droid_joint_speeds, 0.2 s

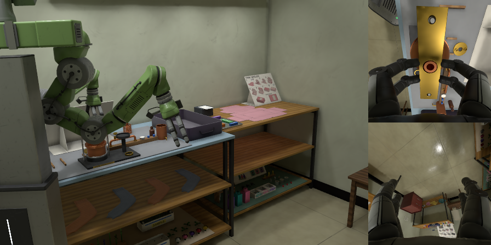R joints 87 -37 84 88 114 156 22, 105 -570 1068, 3 -34 -94, 100 8 0, 126, tips 18 -74 147, 18 74 147, -18 74 147, -18 -74 147. L joints -30 53 11 47 121 146 6, 598 -98 1010, -1 3 -100, 82 57 0, 35, tips 18 26 130, 18 -25 130, -18 -25 130, -18 26 129. Torso joints 748. Base. Camera -1118 -595 1454, 96 1 -26, 0 -100 -4

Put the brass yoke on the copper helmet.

[0.00, 0.00, 0.00, 0.00, 0.00, 0.00, 0.00, 0.00, 0.000, 0.000, 0.000, 0.000, 0.000, 0.000, 0.000, 0.000, 0.000, 0.000, 0.000, 0.000, 0.00, -0.01, -0.05, 0.02, 0.06, -0.08, 0.07, 0.84, 0.000, 0.000, 0.000, 0.000, 0.000, 0.000, 0.000, 0.000, 0.000, 0.000, 0.000, 0.000, 0.000, 0.000, 0.000, 0.00]
